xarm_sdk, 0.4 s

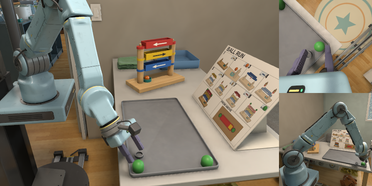R 438 -459 69, 46 -33 -82, -58 -81 0, 50. Base. Camera 403 -910 496, 12 89 -44, 99 -13 0
arm.set_servo_cartesian([438.1, -459.1, 69.1, 179.9, -34.6, -35.7])
arm.set_gripper_position(593)
base.move(0.0, 0.0, 0.0)

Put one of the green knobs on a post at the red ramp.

arm.set_servo_cartesian([440.6, -459.8, 63.4, 179.9, -34.7, -35.7])
base.move(0.0, 0.1, 0.0)
